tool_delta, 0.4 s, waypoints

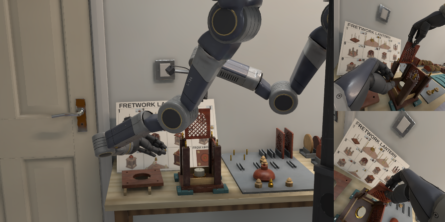R 93 317 1465, 2 100 5, -4 -5 100, 1, tips 15 39 124, 24 54 125, 6 55 125, -11 42 56, -22 42 51. L -28 436 1368, 86 49 13, 2 22 -98, 11, tips 15 -34 124, 21 -60 126, 4 -60 125, -12 -60 122, -28 -62 109. Base. Camera 581, -1 21 98, 100 3 0

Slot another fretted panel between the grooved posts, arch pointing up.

R500499511500501500499t501517494i498490496m499491496r500500500l501500501 L500500500500500500499t500500500i500499500m500500500r500500500l500500500 B500500500
